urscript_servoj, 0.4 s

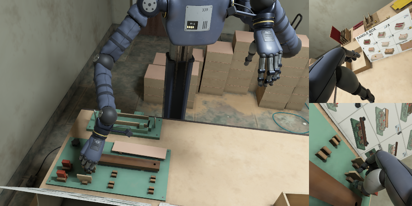R joints 22 43 -25 73 11 -57 27, 572 -511 46, -10 -36 -93, 96 -26 0, 11, tips 15 28 125, 15 65 126, 6 44 75, -10 40 66, -21 39 59. L joints 78 14 -45 97 41 -115 51, 576 61 463, 0 0 -100, -100 0 0, 96, tips 15 12 123, 21 -106 124, 4 -106 125, -13 -107 122, -28 -104 102. Torso joints 793. Base. Camera 1207 -367 902, -75 13 -65, 14 99 3
servoj([0.3855, 0.7483, -0.4356, 1.2826, 0.1921, -1.0007, 0.4675]) # right
rq_move(226) # right
set_thumb([0.015, 0.028, 0.125]) # right
set_index([0.015, 0.065, 0.126]) # right
set_middle([0.006, 0.044, 0.075]) # right
set_ring([-0.010, 0.040, 0.066]) # right
set_little([-0.021, 0.039, 0.059]) # right
servoj([1.3572, 0.2479, -0.7805, 1.6919, 0.7101, -2.0048, 0.8932]) # left
rq_move(0) # left
set_thumb([0.015, 0.012, 0.123]) # left
set_index([0.021, -0.106, 0.124]) # left
set_middle([0.004, -0.106, 0.125]) # left
set_ring([-0.013, -0.107, 0.122]) # left
set_little([-0.028, -0.104, 0.102]) # left
set_torso([0.793])
set_base([0.000, 0.000, 0.0000])

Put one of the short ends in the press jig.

servoj([0.3857, 0.7434, -0.4372, 1.2822, 0.1867, -1.0023, 0.4709]) # right
rq_move(247) # right
set_thumb([0.015, 0.034, 0.124]) # right
set_index([0.015, 0.059, 0.126]) # right
set_middle([0.006, 0.043, 0.075]) # right
set_base([0.000, 0.000, 0.0004])
